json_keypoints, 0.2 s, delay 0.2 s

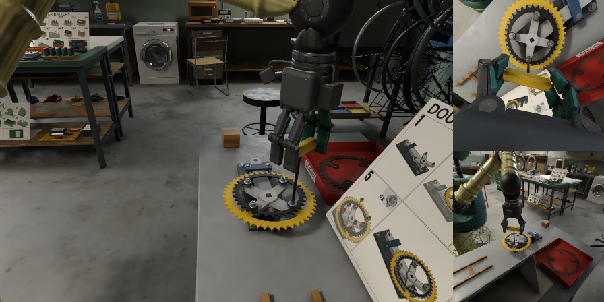R 527 -583 1062, 0 0 -100, 96 -27 0, 79. Base. Camera 75 -714 1312, 74 47 -48, 53 -85 0
{"arm": {"points": [527.1, -583.1, 1181.6, 479.8, -569.5, 1061.6, 574.8, -596.2, 1061.7]}, "base": [0.0, 0.0, 0.000]}

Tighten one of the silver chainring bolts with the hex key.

{"arm": {"points": [526.9, -582.3, 1180.2, 492.3, -555.3, 1060.1, 562.6, -609.5, 1060.4]}, "base": [-0.2, 0.1, 0.000]}
